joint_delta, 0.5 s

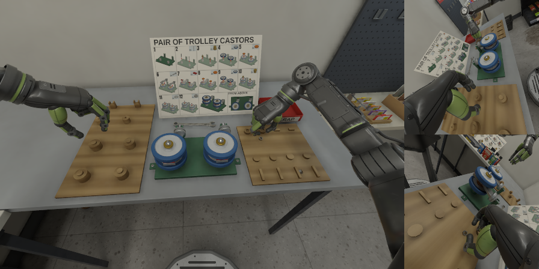R joints 64 34 -48 65 97 -101 -83, 516 -214 30, -1 0 -100, -34 94 1, 12, tips 18 28 107, 17 66 108, 7 43 74, -10 40 66, -22 39 59. L joints 77 79 -57 116 108 -73 -18, 398 280 177, 1 0 -100, -56 83 -1, 40, tips 15 -20 124, 24 -74 126, 7 -75 126, -10 -40 66, -22 -39 59. Torso joints 380. Base. Head 0 48. Camera 102 1 489, 67 0 -75, 0 -100 0

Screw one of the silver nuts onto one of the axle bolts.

R491498497495491510488501t500500500i500500500m500500499r500500500l501500499 Lt500500500m500500500r500500500l500500500 B500500500 E501499
